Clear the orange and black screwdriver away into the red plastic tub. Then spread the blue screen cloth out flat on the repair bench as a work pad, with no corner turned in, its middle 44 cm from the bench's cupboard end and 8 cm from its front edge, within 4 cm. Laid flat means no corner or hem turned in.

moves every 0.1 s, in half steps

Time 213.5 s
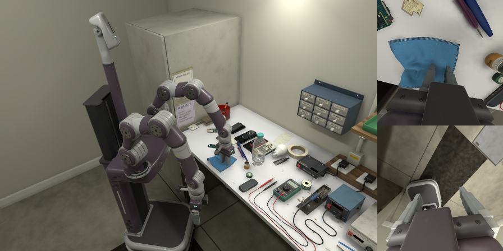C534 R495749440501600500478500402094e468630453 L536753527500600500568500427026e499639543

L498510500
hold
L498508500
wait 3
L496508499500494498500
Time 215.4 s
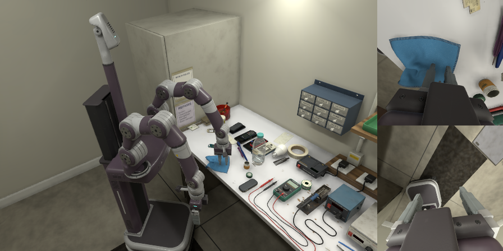C534 R495749440501600500478500402094e468630453 L532753526500600500599500486025e497638543

L490508498500464500500
L488508498500464500500
L488508498500464498500
L489508496500464498500
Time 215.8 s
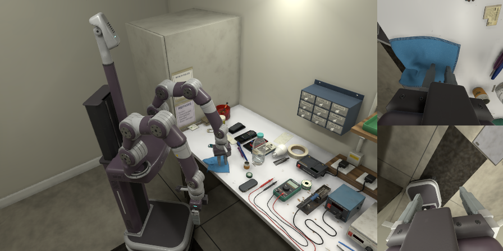C534 R495749440501600500478500402094e468630453 L531753526501600500599499512025e497637542

L487508495500464500500
L485510495500464500500
L485510495500464500500
L483510494500466500500
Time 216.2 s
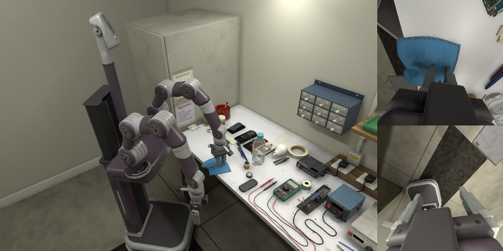C534 R495749440501600500478500402094e468630453 L529753525500600500592499538025e496637542

L481510492500470500500
L476510489500476500500
L472510488500486498500
L470510488500492498500
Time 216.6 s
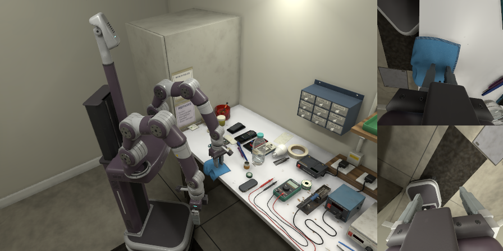C534 R495749440501600500478500402094e468630453 L525753523501600500585499553025e493636540

L472510488
L479510492
hold
hold
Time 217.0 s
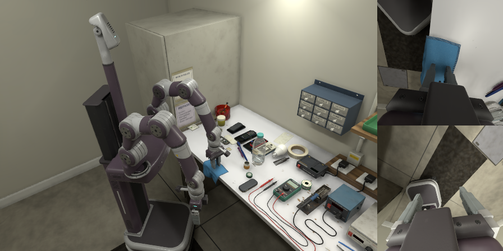C534 R495749440501600500478500402094e468630453 L521753522501600500584499555025e492635539

L496510499
hold
hold
L496510499500500500500
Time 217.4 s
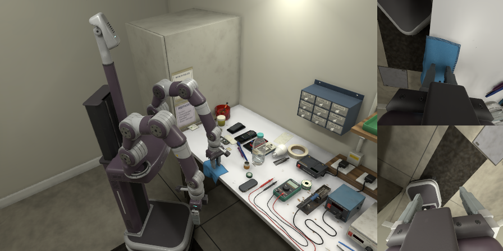C534 R495749440501600500478500402094e468630453 L521753522501600500584499555025e492635539

hold
L503510505
L514510513
L523510519
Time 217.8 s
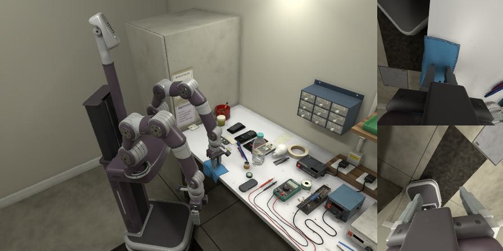C534 R495749440501600500478500402094e468630453 L523753523500600500584500554026e493636540

L528510522
L528510522
L528510522
L528510522
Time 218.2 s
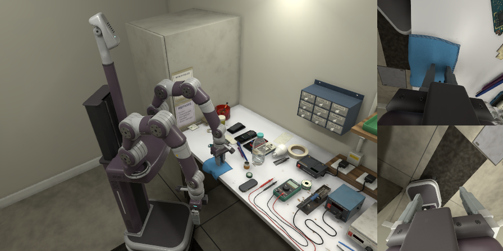C534 R495749440501600500478500402094e468630453 L529753527500600500584500554026e496637543

L528510522
L530510523
L528510524
L526510522
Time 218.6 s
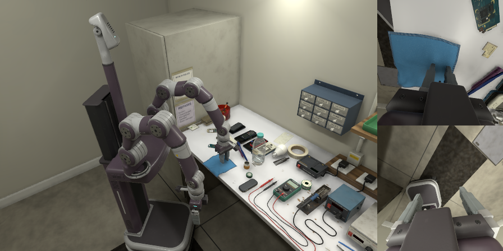C534 R495749440501600500478500402094e468630453 L535753532500600499584500555026e499638547

L523510519
L516510514
hold
hold
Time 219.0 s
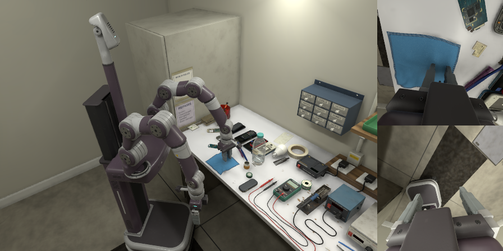C534 R495749440501600500478500402094e468630453 L539753535500600499584500555026e501639548

hold
L498492500
L496472499502500498505
L489444494
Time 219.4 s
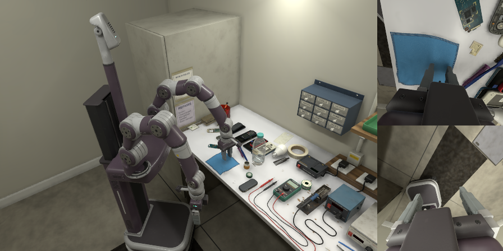C534 R495749440500600500478500402094e468630453 L539749535501600500584499555031e500637549

L475424491500500500518
L452426484
L431440477500500500520
L414450474
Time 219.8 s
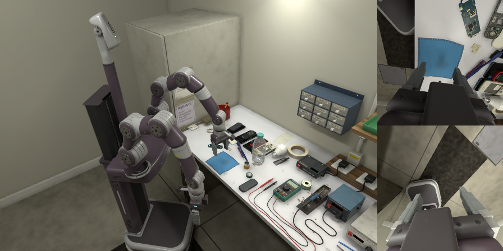C534 R495749440500600500478500402094e468630453 L527734532502600500584499554069e488625550

L410458473502500502518
L412464473
L418466474500500502507
L439476481
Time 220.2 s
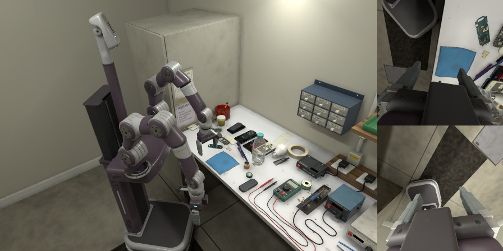C534 R495749440500600500478500402094e468630453 L510726527502600500584498554094e473616550

L458484487
L477492493
hold
hold
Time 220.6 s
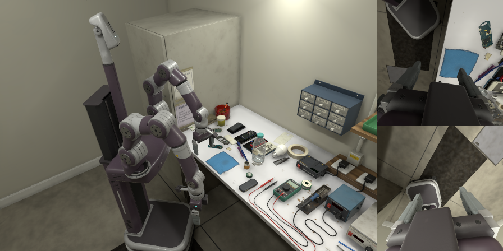C534 R495749440500600500478500402094e468630453 L506724526501600500584499554094e469614551

hold
hold
L498502498
hold
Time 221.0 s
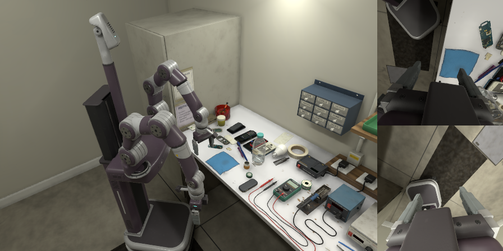C534 R495749440501600500478500402094e468630453 L506724526501600500584499554094e470614551

hold
hold
hold
hold
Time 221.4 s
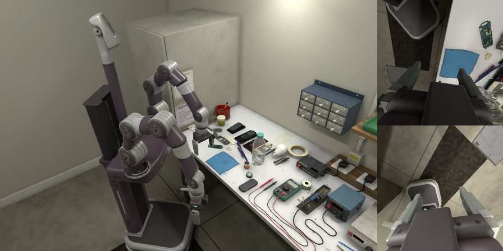C534 R495749440501600500478500402094e468630453 L506724526501600500584499554094e470614551

done
